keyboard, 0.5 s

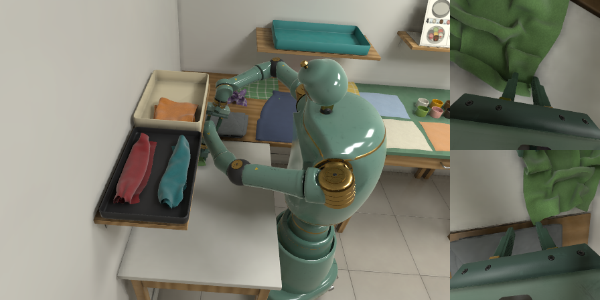R -15 956 1198, -25 95 -20, -96 -27 -7, 44. L -60 1006 1029, -13 97 21, 98 9 19, 28. Base. Camera 1028, 4 68 73, 100 -5 0

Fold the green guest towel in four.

L> d2 f3 s17 k4 q6 l4 x3
